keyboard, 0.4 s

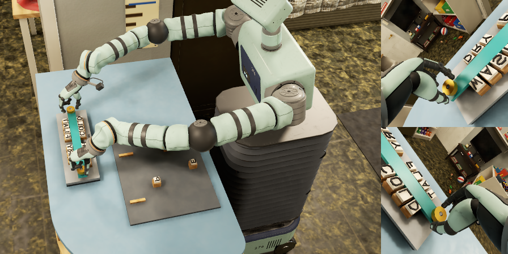R -346 1253 1264, -1 100 -1, -88 -1 -48, 22, tips 13 15 104, 13 63 105, 6 36 63. L -263 1251 985, 0 100 0, 98 0 22, 8, tips -5 -25 104, 28 -53 105, 5 -37 59. Base. Camera 1308, 5 72 69, 100 -8 0

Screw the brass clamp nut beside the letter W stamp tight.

L> z14 thumb 17 7 0 index -16 -6 0
